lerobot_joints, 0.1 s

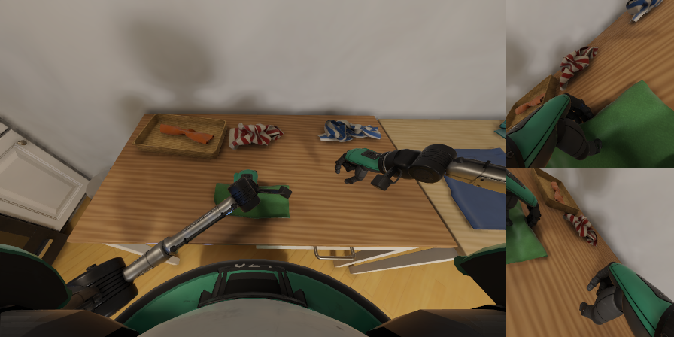R joints 39 92 -65 125 61 -27 19, 393 -294 923, 5 2 -100, 88 46 5, 13, tips 15 27 124, 15 67 125, 6 43 74, -10 40 66, -21 40 59. L joints 12 18 -53 113 -13 -82 56, 382 4 839, 3 0 -100, -100 1 -3, 39, tips 15 -18 124, 21 -72 125, 4 -72 125, -12 -76 122, -28 -90 109. Torso joints 334. Base. Head 0 52. Camera 94 0 1380, 58 0 -81, 0 -100 0
{"right_j1.pos": 39.0, "right_j2.pos": 92.1, "right_j3.pos": -64.7, "right_j4.pos": 125.1, "right_j5.pos": 61.1, "right_j6.pos": -27.1, "right_j7.pos": 18.7, "right_grip.pos": 14, "right_thumb_x.pos": 14.8, "right_thumb_y.pos": 26.8, "right_thumb_z.pos": 124.4, "right_index_x.pos": 15.0, "right_index_y.pos": 67.0, "right_index_z.pos": 125.4, "right_middle_x.pos": 6.3, "right_middle_y.pos": 43.1, "right_middle_z.pos": 73.7, "right_ring_x.pos": -9.8, "right_ring_y.pos": 39.9, "right_ring_z.pos": 66.2, "right_little_x.pos": -21.5, "right_little_y.pos": 39.6, "right_little_z.pos": 59.1, "left_j1.pos": 12.3, "left_j2.pos": 18.1, "left_j3.pos": -53.0, "left_j4.pos": 113.3, "left_j5.pos": -13.2, "left_j6.pos": -81.7, "left_j7.pos": 55.8, "left_grip.pos": 41, "left_thumb_x.pos": 15.0, "left_thumb_y.pos": -17.7, "left_thumb_z.pos": 124.4, "left_index_x.pos": 20.7, "left_index_y.pos": -71.6, "left_index_z.pos": 125.1, "left_middle_x.pos": 4.2, "left_middle_y.pos": -72.3, "left_middle_z.pos": 125.3, "left_ring_x.pos": -12.2, "left_ring_y.pos": -76.2, "left_ring_z.pos": 122.1, "left_little_x.pos": -27.6, "left_little_y.pos": -90.1, "left_little_z.pos": 108.9, "t1.pos": 333.8, "forward.pos": 0.0, "left.pos": 0.0, "turn_left.pos": 0.0, "pan.pos": -0.1, "tilt.pos": 51.9}

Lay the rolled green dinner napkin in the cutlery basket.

{"right_j1.pos": 39.1, "right_j2.pos": 92.1, "right_j3.pos": -64.7, "right_j4.pos": 125.1, "right_j5.pos": 61.0, "right_j6.pos": -27.1, "right_j7.pos": 18.7, "right_grip.pos": 14, "right_thumb_x.pos": 14.7, "right_thumb_y.pos": 26.9, "right_thumb_z.pos": 124.5, "right_index_x.pos": 14.6, "right_index_y.pos": 67.1, "right_index_z.pos": 125.3, "right_middle_x.pos": 6.2, "right_middle_y.pos": 43.3, "right_middle_z.pos": 74.0, "right_ring_x.pos": -9.8, "right_ring_y.pos": 39.9, "right_ring_z.pos": 66.2, "right_little_x.pos": -21.3, "right_little_y.pos": 39.6, "right_little_z.pos": 59.3, "left_j1.pos": 12.2, "left_j2.pos": 18.1, "left_j3.pos": -53.0, "left_j4.pos": 113.3, "left_j5.pos": -13.2, "left_j6.pos": -81.7, "left_j7.pos": 55.8, "left_grip.pos": 33, "left_thumb_x.pos": 15.0, "left_thumb_y.pos": -21.7, "left_thumb_z.pos": 124.4, "left_index_x.pos": 20.7, "left_index_y.pos": -67.6, "left_index_z.pos": 125.1, "left_middle_x.pos": 4.2, "left_middle_y.pos": -67.3, "left_middle_z.pos": 125.3, "left_ring_x.pos": -12.2, "left_ring_y.pos": -70.2, "left_ring_z.pos": 121.1, "left_little_x.pos": -27.5, "left_little_y.pos": -89.5, "left_little_z.pos": 108.9, "t1.pos": 333.8, "forward.pos": 0.1, "left.pos": 0.0, "turn_left.pos": 0.0, "pan.pos": 0.0, "tilt.pos": 51.9}
